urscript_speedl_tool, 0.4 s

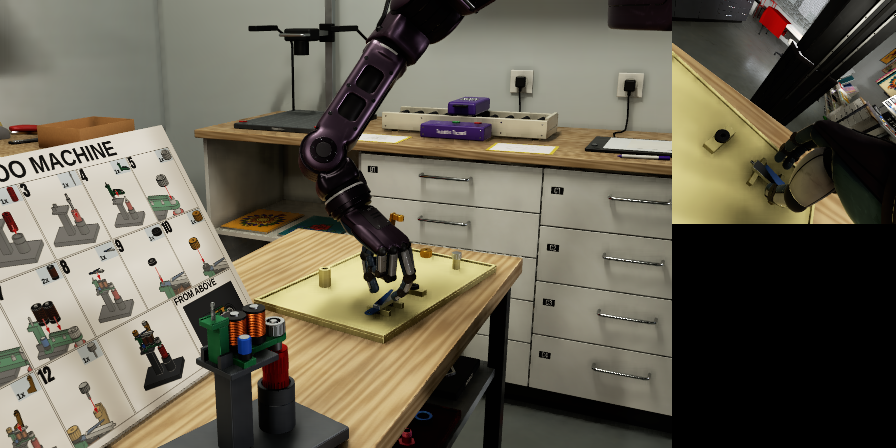R 68 362 969, 0 100 0, 82 0 -57, 25, tips 13 21 104, 20 58 105, 5 58 105, -8 34 55, -18 33 50. Base. Camera 402, 0 27 96, 100 0 0

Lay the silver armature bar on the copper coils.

speedl(in_tool([-0.003, 0.001, 0.033, 0.00, 0.00, 0.00]), a=5)
rq_move(176)
set_thumb([0.000, 0.000, 0.000])
set_index([0.000, 0.000, 0.000])
set_middle([0.000, 0.000, 0.000])
set_ring([0.000, 0.000, 0.000])
set_little([0.000, 0.000, 0.000])
set_base([0.000, 0.000, 0.000])
